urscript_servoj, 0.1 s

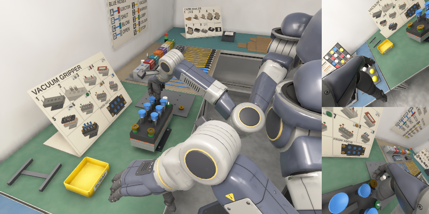R joints -67 63 68 91 -79 -77 28, 527 -105 937, 0 0 -100, 74 -67 0, 36, tips 15 21 125, 24 72 125, 6 72 126, -10 40 66, -21 39 59. L joints -74 -65 113 130 74 -88 14, 335 356 999, 0 0 -100, -100 0 0, 96, tips 15 12 123, 21 -106 124, 4 -106 125, -13 -107 122, -28 -104 102. Torso joints 555. Base. Camera 210 572 1411, 32 -75 -57, -92 -40 0
servoj([-1.1779, 1.1005, 1.1879, 1.5955, -1.3799, -1.3449, 0.4840]) # right
rq_move(160) # right
set_thumb([0.015, 0.021, 0.125]) # right
set_index([0.024, 0.072, 0.125]) # right
set_middle([0.006, 0.072, 0.126]) # right
set_ring([-0.010, 0.040, 0.066]) # right
set_little([-0.021, 0.039, 0.059]) # right
servoj([-1.2880, -1.1374, 1.9797, 2.2763, 1.2895, -1.5272, 0.2517]) # left
rq_move(0) # left
set_thumb([0.015, 0.012, 0.123]) # left
set_index([0.021, -0.106, 0.124]) # left
set_middle([0.004, -0.106, 0.125]) # left
set_ring([-0.013, -0.107, 0.122]) # left
set_little([-0.028, -0.104, 0.102]) # left
set_torso([0.555])
set_base([0.000, 0.000, 0.0000])

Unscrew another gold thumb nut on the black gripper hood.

servoj([-1.1775, 1.1015, 1.1866, 1.5945, -1.3799, -1.3464, 0.4813]) # right
rq_move(174) # right
set_thumb([0.015, 0.025, 0.125]) # right
set_index([0.024, 0.068, 0.125]) # right
set_middle([0.006, 0.068, 0.126]) # right
set_little([-0.021, 0.039, 0.058]) # right
servoj([-1.2876, -1.1371, 1.9796, 2.2756, 1.2896, -1.5270, 0.2509]) # left
